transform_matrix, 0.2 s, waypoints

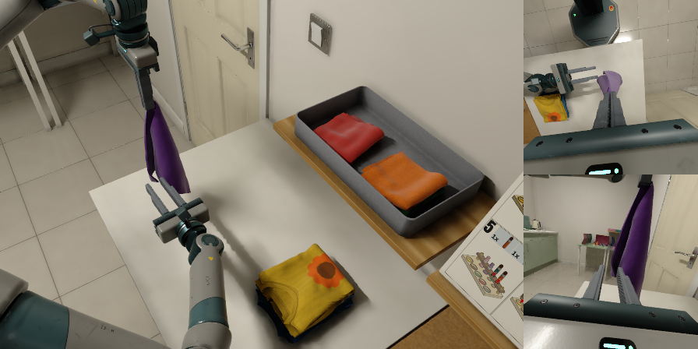R 502 34 216, -4 100 -3, 100 4 0, 29. L 547 103 426, 0 0 -100, 0 100 0, 3. Base. Camera 296 -793 1115, 37 58 -73, 84 -54 0
right matrix: -0.001 0.999 -0.039 0.502 0.031 0.039 0.999 0.034 1.000 0.000 -0.031 0.216; gripper: 0.029
left matrix: -1.000 0.000 -0.001 0.547 0.000 1.000 -0.001 0.103 0.001 -0.001 -1.000 0.426; gripper: 0.003
base: 0.000 0.000 0.000

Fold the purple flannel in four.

right matrix: -0.001 0.999 -0.037 0.503 0.032 0.037 0.999 0.047 0.999 0.000 -0.032 0.213
left matrix: -1.000 0.002 -0.001 0.547 0.002 1.000 -0.001 0.103 0.001 -0.001 -1.000 0.426; gripper: 0.000
